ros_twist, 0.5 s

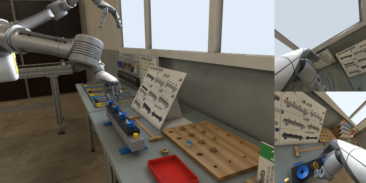R 521 -306 128, 0 0 -100, 48 -88 0, 26, tips 14 21 134, 16 80 135, 7 47 80, -11 43 71. L 674 -30 506, 0 0 -100, -100 0 0, 104, tips 9 10 133, 25 -112 135, 6 -113 135, -11 -113 131. Camera 85 -1242 415, 51 82 -24, 84 -54 -5

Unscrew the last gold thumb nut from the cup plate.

right_twist: {linear: {x: -0.004, y: -0.002, z: -0.013}, angular: {x: 0.00, y: 0.00, z: 0.00}}
right_gripper: {position: 0.026}
right_thumb: {thumb_x: 0.000, thumb_y: 0.000, thumb_z: 0.000}
right_index: {index_x: 0.000, index_y: 0.000, index_z: 0.000}
right_middle: {middle_x: 0.000, middle_y: 0.000, middle_z: 0.000}
right_ring: {ring_x: 0.000, ring_y: 0.000, ring_z: 0.000}
left_twist: {linear: {x: 0.000, y: 0.000, z: 0.000}, angular: {x: 0.00, y: 0.00, z: 0.00}}
left_gripper: {position: 0.104}
left_thumb: {thumb_x: 0.000, thumb_y: 0.000, thumb_z: 0.000}
left_index: {index_x: 0.000, index_y: 0.000, index_z: 0.000}
left_middle: {middle_x: 0.000, middle_y: 0.000, middle_z: 0.000}
left_ring: {ring_x: 0.000, ring_y: 0.000, ring_z: 0.000}
